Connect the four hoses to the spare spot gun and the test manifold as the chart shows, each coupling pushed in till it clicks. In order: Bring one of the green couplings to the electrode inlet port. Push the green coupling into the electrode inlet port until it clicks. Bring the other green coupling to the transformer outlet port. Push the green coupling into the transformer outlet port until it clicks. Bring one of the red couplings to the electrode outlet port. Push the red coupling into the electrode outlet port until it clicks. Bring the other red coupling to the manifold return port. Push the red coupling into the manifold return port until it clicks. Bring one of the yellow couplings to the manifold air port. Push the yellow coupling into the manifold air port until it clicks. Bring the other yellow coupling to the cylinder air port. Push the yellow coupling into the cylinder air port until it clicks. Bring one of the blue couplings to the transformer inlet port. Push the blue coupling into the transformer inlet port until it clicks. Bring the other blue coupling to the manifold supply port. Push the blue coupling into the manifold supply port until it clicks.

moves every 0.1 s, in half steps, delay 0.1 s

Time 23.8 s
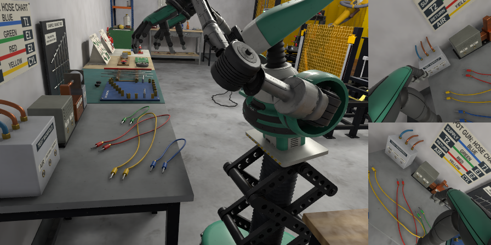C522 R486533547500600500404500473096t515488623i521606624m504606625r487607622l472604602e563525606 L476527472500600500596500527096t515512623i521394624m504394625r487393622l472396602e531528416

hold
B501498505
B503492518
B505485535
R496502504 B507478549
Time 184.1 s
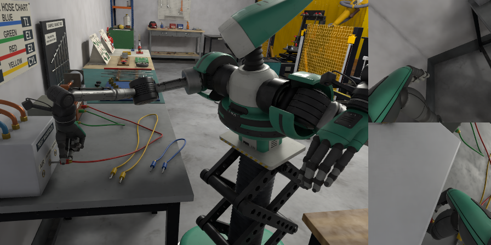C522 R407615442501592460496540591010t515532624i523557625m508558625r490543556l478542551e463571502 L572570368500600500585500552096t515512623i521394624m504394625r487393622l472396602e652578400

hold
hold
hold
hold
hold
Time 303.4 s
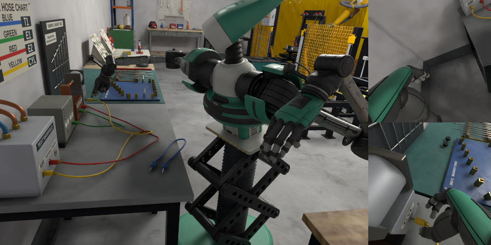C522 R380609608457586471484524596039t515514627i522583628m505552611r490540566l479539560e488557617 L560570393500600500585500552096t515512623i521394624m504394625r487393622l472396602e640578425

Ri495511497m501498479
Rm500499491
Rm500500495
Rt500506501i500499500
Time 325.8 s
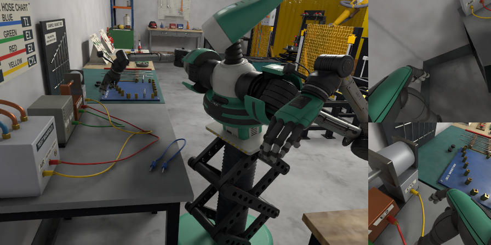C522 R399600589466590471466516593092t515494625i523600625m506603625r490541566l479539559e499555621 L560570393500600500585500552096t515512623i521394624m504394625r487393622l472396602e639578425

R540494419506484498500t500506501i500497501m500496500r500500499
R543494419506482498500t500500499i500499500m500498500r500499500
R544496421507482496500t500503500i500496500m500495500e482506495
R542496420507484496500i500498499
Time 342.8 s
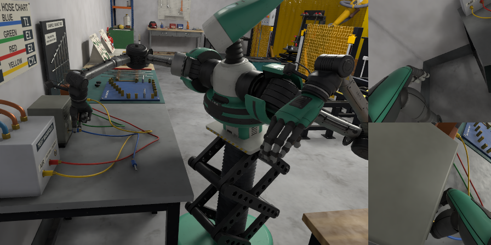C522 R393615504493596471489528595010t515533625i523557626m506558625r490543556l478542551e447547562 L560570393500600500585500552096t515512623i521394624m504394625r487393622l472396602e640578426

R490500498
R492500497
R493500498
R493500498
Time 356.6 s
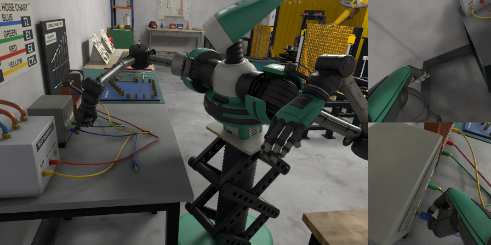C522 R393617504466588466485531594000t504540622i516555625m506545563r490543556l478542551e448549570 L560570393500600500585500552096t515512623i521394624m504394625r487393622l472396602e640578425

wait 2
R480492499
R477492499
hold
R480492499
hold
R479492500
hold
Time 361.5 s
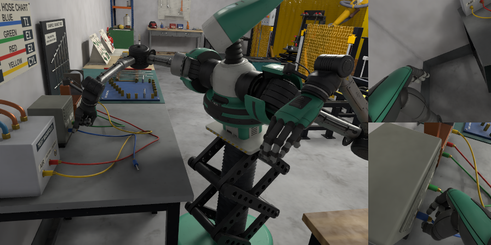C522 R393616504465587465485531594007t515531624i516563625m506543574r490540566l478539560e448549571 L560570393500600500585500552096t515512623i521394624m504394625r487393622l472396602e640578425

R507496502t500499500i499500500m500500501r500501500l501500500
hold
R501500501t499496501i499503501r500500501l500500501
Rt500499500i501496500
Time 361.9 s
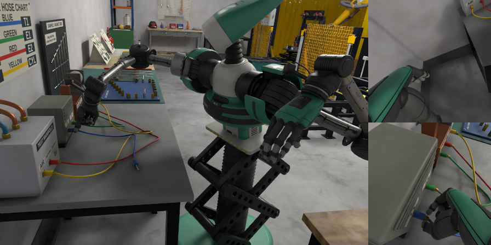C522 R394615505465587466485531594007t515531624i515563625m506543574r490540566l479539559e449549572 L560570393500600500585500552096t515512623i521394624m504394625r487393622l472396602e640578425

hold
Ri500495500
Ri500496500
Ri500496500
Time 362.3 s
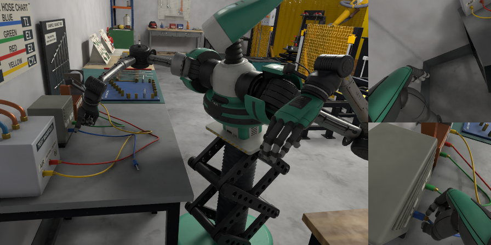C522 R395615505465587466485531594006t515530624i516559625m506543574r490540566l479539560e449549572 L560570393500600500585500552096t515512623i521394624m504394625r487393622l472396602e640578425

Ri501495500
Rt500501500i500499500
Rt500507498i501494497m500500498r500500499l500500499
Rt501513497i502488495m500500497r500500497l500500497
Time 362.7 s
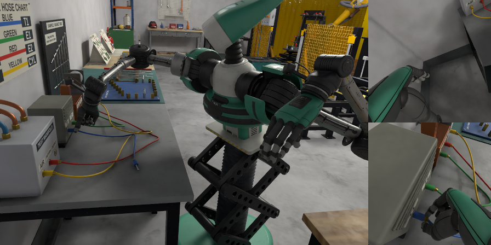C522 R395615505465587466485531594004t515531624i516556626m506543574r490540566l479539559e449549572 L560570393500600500585500552096t515512623i521394624m504394625r487393622l472396602e640578425

Rt502516495i503485493m500500497
Rm500500497r500500497l501501497
Rt502515495i503485494m500500497r500500497
Rm500500497l501501498
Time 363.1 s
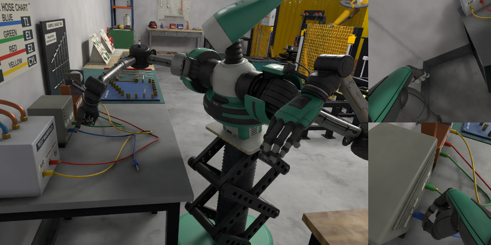C522 R395615505465587466485531594000t515534624i517555625m506543570r490540562l479540556e449549572 L560570393500600500585500552096t515512623i521394624m504394625r487393622l472396602e640578425

Rm500500497r500500497l500500498
Rt501515495i500484493m501500497l500500498
Rm501500497r500501497l500500498
hold
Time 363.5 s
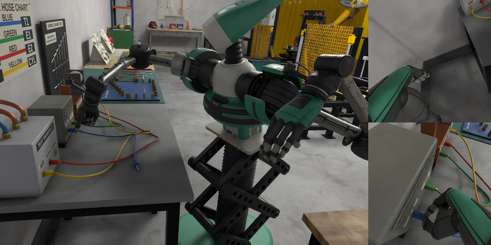C522 R395615505465587466485531594000t515534624i517555625m507543567r490540559l479540553e449549572 L560570393500600500585500552096t515512623i521394624m504394625r487393622l472396602e640578425

Ri503484494m500501497r500501498l500501498
R499500499t502518494i503481492r500501499
R490498498t503524491i505476489
R483498496t503525490i502474487m500501499r499501499
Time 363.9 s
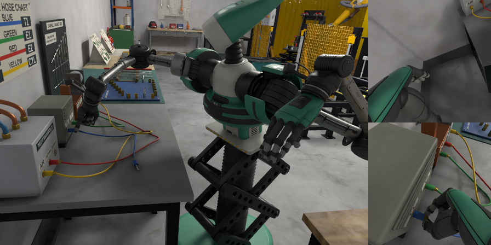C522 R395615505465587466485531594000t515535624i521554625m507544563r490541557l478541551e449549572 L560570393500600500585500552096t515512623i521394624m504394625r487393622l472396602e640578425

R480498496r499501499l500501500
Rt505525490r500501499
R486500496i505474487
R483500496
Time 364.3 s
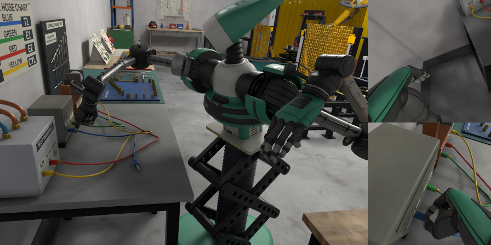C522 R394615505465587466485531594000t512535623i517554625m507545563r490543556l478542551e449549571 L560570393500600500585500552096t515512623i521394624m504394625r487393622l472396602e640578425

R483500496
R482500497
R480500496
R480500496
hold
R478500496
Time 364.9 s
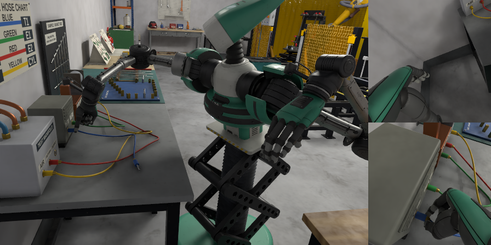C522 R393615505466588466485531594000t511535623i516555625m507545563r490543556l478542551e448549571 L560570393500600500585500552096t515512623i521394624m504394625r487393622l472396602e640578425

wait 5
R480500496
R486500496
R490500498
R496500498
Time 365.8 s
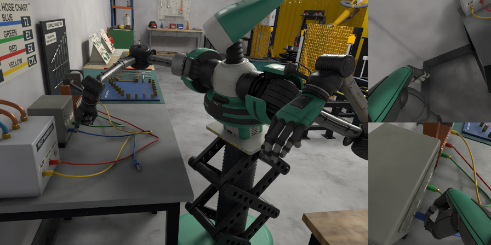C522 R393615505466588466485531594000t511536623i516555625m507545563r490543556l478542551e448549571 L560570393500600500585500552096t515512623i521394624m504394625r487393622l472396602e640578425

R501500499
R506500500
R508500501
R508500501t505522491i505477489
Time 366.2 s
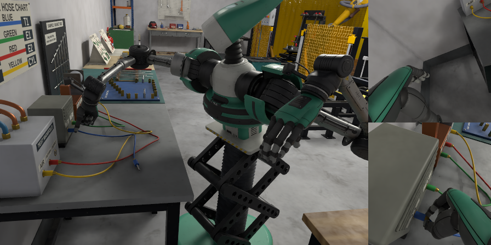C522 R394615505465587466485531594000t513535623i516554625m507545563r490543556l478542551e449549572 L559570393500600500585500552096t515512623i521394624m504394625r487393622l472396602e639578425

R508500501t505524490i505475488
Rt504525490i505474487
R506498500t504526490
Ri505474487
hold
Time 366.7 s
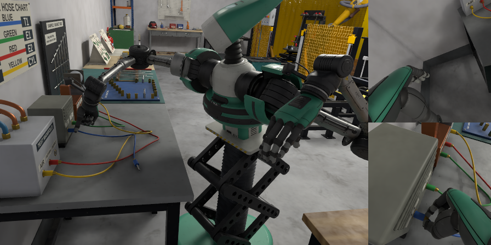C522 R394615505465587465485531594000t514535624i517554625m507545563r490543556l478542551e449549572 L559570393500600500585500552096t515512623i521394624m504394625r487393622l472396602e639578425

hold
R503498500500500500500
hold
R503498500
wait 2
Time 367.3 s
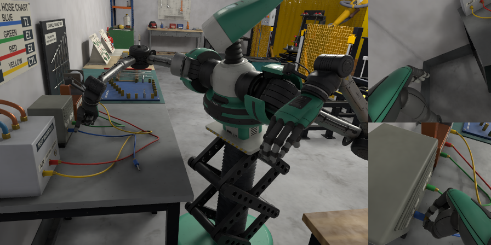C522 R394615505464587465485531594000t513535624i517554625m507545563r490543556l478542551e449549572 L559570393500600500585500552096t515512623i521394624m504394625r487393622l472396602e640578425

R501498501
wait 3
Rt504518493i503483492m500499503r500499502l500499501
Rt502504498i500499498m500497505r500498506l501498505
Rt502495500i499510500m499500507r500497506
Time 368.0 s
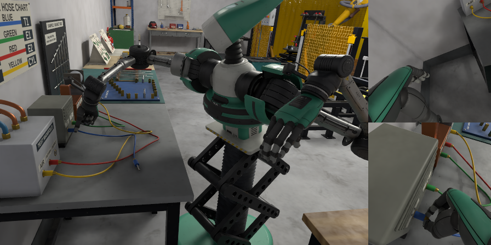C522 R394615505465587465485531594000t513535624i516554625m507544564r490542557l478541552e449549572 L559570393500600500585500552096t515512623i521394624m504394625r487393622l472396602e640578425

Rt502494501i499511500m499500505r500499507l500499503
Rt502494501i499511501m500500503l500500502
R500500500t500497500i499504500m500500502
Rm500500502r500500501l500500502
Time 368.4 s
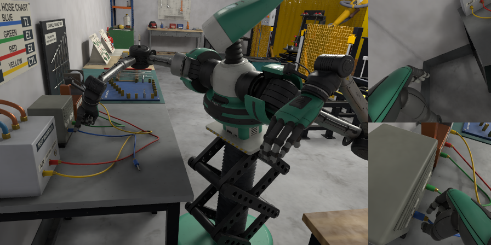C522 R394615505465587465485531594011t515529625i515566625m506544571r490540565l478540557e449549572 L560570393500600500585500552096t515512623i521394624m504394625r487393622l472396602e640578425

Rt500501500i500499500m500500502
Ri500499500m500500502l500500502
Rm500500502l501499502
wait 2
R505490503500498500500t500499500
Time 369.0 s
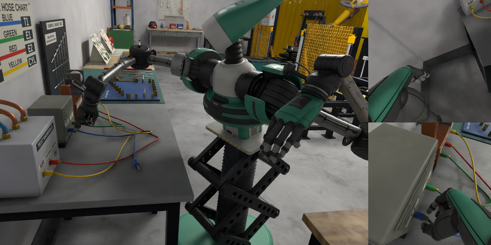C522 R394615505465587465485531594010t515529624i515565625m506543574r490540566l479539560e449549572 L560570393500600500585500552096t515512623i521394624m504394625r487393622l472396602e640578425

R512482508501496501500t500498500i500501500
R515474511503492500500
R515470508504488499500t500498500i500502500
R517470504506484500500
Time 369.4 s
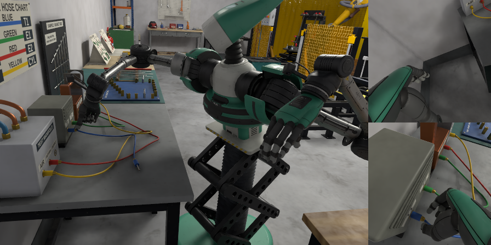C522 R396612506465587465483530594012t515528624i515566625m506544574r490540566l479539560e450549575 L560570393500600500585500552096t515512623i521394624m504394625r487393622l472396602e640578425

R520472498507482502500t500498500i500502500
R523476490507480502500
R525478486508478501500t500498500i500502500
R524482482506480500500
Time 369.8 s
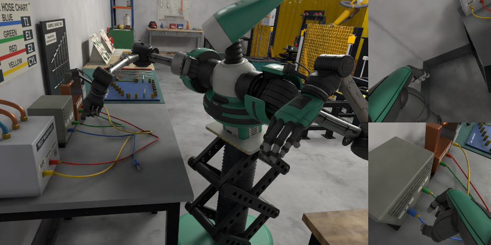C522 R401606506469589465469526592015t515526624i515568625m506544574r490540566l479539560e451547578 L560570393500600500585500552096t515512623i521394624m504394625r487393622l472396602e640578425

R524484479506482500500t500498500
R521490481506486500500t500499500
R515494484503490500500e499488493
R509496489
